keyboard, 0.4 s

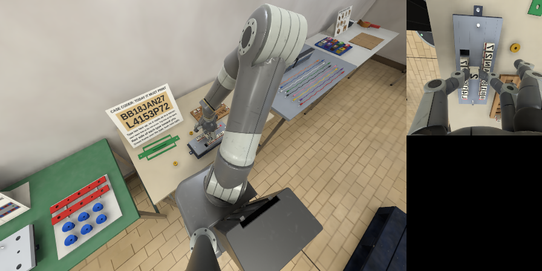R 30 756 478, 0 100 2, -60 -2 80, 15, tips 0 -20 175, 30 94 176, 0 18 177, -30 95 176. Base. Camera 872, 0 85 53, 100 0 0

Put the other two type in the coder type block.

> a9 f25 s38 x14
